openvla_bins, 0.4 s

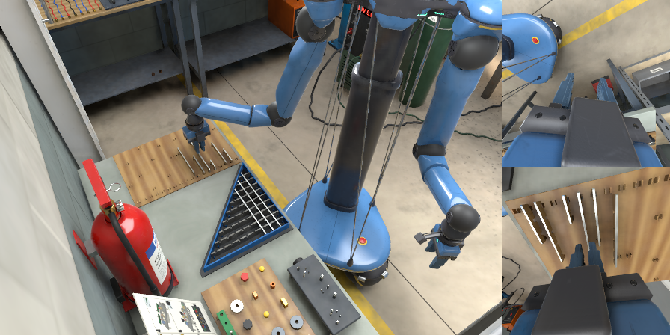R -210 -78 1511, 2 66 75, -86 39 -32, 13. L 571 281 1166, 1 65 76, -10 76 -65, 46. Base. Camera 1154, -2 -65 -76

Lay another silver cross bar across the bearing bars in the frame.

125 133 138 128 128 128 36 128 128 128 128 128 128 126 128 128 128
